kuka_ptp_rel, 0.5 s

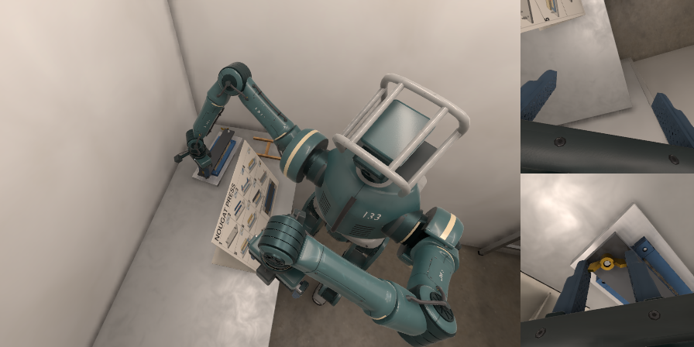R joints -6 128 -57 105 -40 32 -25, 217 -587 84, 1 0 -100, -16 -99 0, 41. L joints 122 2 -77 64 -65 115 -109, 415 -28 455, 0 0 -100, 0 100 0, 110. Torso joints 448. Base. Camera 549 47 1073, -41 -37 -83, -67 74 0

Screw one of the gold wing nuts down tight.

R: PTP_REL {A1 -11.47, A2 5.29, A3 1.62, A4 0.15, A5 21.46, A6 -4.35, A7 33.76}
R: GRIP(35.1)
L: PTP_REL {A1 0.13, A2 -0.09, A3 0.05, A4 -0.22, A5 0.04, A6 0.13, A7 -0.06}
SET_torso({t1 -1.1})
